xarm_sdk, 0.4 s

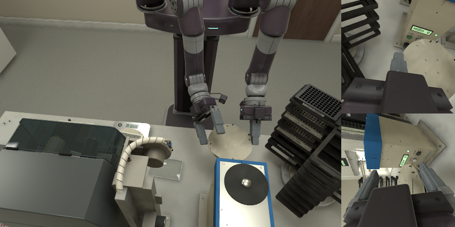R 578 92 229, 90 33 -28, -12 -43 -90, 94. L 559 243 193, 79 5 -61, 9 -100 3, 0. Camera 1043 29 920, -62 -10 -78, -13 99 -2
right.set_servo_cartesian([578.1, 92.2, 229.2, -107.4, -20.3, -64.0])
right.set_gripper_position(850)
left.set_servo_cartesian([559.3, 242.9, 193.0, 177.0, -52.7, 7.7])
left.set_gripper_position(0)

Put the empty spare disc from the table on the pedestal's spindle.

right.set_servo_cartesian([592.1, 109.7, 332.0, -105.2, -17.8, -63.4])
left.set_servo_cartesian([571.6, 241.9, 289.2, 175.5, -53.1, 7.7])
